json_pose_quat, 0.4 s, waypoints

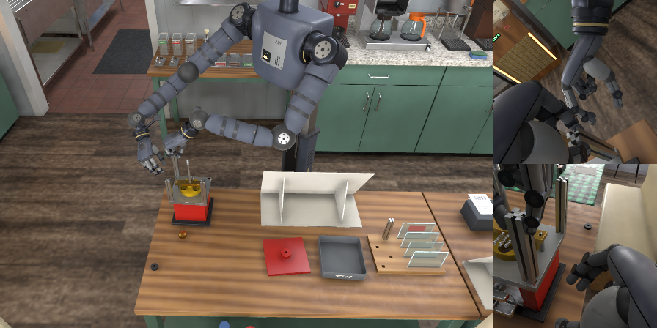R 590 -154 952, -34 39 -85, 72 69 2, 41, tips 15 19 124, 24 75 125, 6 75 125, -10 40 66, -21 39 60. L 558 -89 1036, 3 -5 -100, -74 67 -6, 4, tips 15 -32 124, 16 -58 126, 7 -44 63, -10 -42 56, -21 -42 51. Base. Camera 1126 972 2000, -51 -56 -65, -75 66 1
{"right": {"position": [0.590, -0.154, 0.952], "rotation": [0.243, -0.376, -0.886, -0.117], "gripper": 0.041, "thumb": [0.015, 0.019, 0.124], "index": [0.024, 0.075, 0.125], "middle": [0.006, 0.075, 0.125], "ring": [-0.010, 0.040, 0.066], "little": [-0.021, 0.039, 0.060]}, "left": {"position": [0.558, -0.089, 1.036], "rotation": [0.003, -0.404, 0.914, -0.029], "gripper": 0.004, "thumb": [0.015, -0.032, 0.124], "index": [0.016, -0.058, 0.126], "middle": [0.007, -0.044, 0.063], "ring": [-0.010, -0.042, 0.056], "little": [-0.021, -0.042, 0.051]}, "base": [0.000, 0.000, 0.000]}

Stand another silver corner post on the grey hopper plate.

{"right": {"position": [0.591, -0.154, 0.952], "rotation": [0.243, -0.377, -0.886, -0.116], "thumb": [0.015, 0.018, 0.124]}, "left": {"position": [0.559, -0.090, 1.035], "rotation": [0.002, -0.404, 0.914, -0.029], "gripper": 0.000, "thumb": [0.016, -0.042, 0.122], "index": [0.018, -0.048, 0.123]}, "base": [0.000, 0.000, 0.001]}
